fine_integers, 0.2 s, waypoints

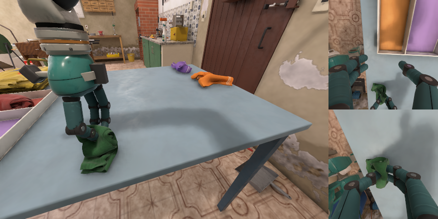R 405 58 58, -11 4 -99, 96 -24 -12, 6, tips 0 -12 144, 12 11 145, -12 12 146. L 398 271 118, 0 0 -100, 100 0 0, 69, tips 0 44 145, 12 -43 147, -12 -43 147. Base. Head -17 34. Camera 192 -26 235, 79 -24 -57, -30 -95 0
40457,5826,5842,-23957,-18676,926,556,0,-1162,14378,1151,1050,14545,-1152,1158,14553,39756,27128,11774,-22251,-22151,72,6927,0,4372,14544,1152,-4257,14682,-1151,-4274,14686,0,0,0,-3015,6012

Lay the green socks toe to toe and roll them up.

39307,5962,6130,-24151,-19355,379,0,0,-711,14212,1151,665,14412,-1152,697,14373,39757,27134,11746,-22249,-22147,73,6980,0,4379,14542,1151,-4295,14683,-1151,-4342,14677,4,7,0,-3004,5986
